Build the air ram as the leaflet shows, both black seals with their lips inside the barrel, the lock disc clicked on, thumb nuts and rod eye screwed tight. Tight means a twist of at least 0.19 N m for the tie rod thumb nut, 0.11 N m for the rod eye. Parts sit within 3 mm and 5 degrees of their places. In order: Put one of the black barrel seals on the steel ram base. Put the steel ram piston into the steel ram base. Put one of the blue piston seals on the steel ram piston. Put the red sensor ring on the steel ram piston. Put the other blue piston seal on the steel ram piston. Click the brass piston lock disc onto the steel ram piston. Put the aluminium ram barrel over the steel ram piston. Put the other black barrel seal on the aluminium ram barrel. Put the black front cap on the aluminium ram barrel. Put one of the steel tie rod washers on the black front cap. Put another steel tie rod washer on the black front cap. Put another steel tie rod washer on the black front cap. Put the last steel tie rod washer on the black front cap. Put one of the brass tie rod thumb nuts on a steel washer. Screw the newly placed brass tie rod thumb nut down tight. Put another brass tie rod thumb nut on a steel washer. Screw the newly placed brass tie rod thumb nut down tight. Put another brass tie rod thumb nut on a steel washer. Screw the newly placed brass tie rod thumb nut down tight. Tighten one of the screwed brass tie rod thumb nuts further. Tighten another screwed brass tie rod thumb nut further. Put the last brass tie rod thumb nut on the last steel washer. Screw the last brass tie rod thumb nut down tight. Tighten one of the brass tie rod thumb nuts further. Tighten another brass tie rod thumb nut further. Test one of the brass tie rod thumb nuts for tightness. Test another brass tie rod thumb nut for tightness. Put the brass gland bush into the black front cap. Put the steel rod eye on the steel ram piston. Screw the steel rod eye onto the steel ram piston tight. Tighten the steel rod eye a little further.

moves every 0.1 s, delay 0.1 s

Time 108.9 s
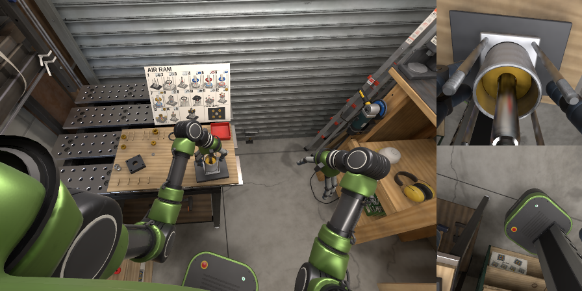C557 R586670324500600500546500411126t500425646i512574647m488574647e561656240 L490690354500600500598500517069t500543645i512457646m488457646e452657270

L500485499
L500475498
L499464498
L499458499
L499460499
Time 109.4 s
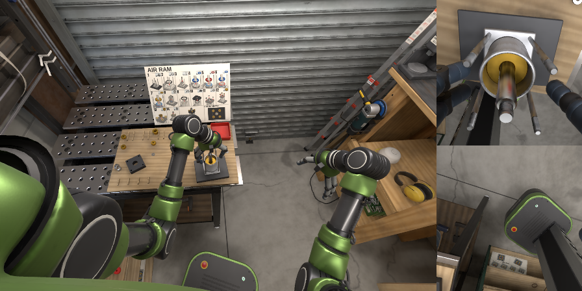C557 R586670324500600500546500411126t500425646i512574647m488574647e561656240 L491680354501600500598500517069t500544645i512457646m488457646e452656272

L500467500
L500479499
L500489499
hold
hold
